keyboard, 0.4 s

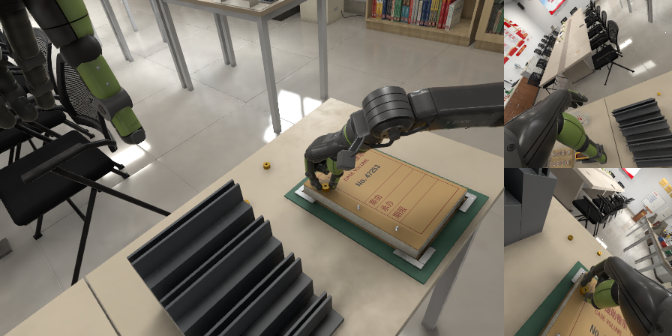R 68 519 505, 1 100 0, -79 0 61, 0, tips 7 37 125, 24 58 125, 7 45 69, -10 42 61, -22 41 56. L -151 117 218, 0 100 0, 84 0 -54, 96, tips 15 12 123, 21 -106 124, 4 -106 125, -13 -107 122, -28 -104 102. Camera 567, -11 66 74, 99 16 0

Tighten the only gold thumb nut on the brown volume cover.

R> thumb 2 1 -1 index -4 0 0
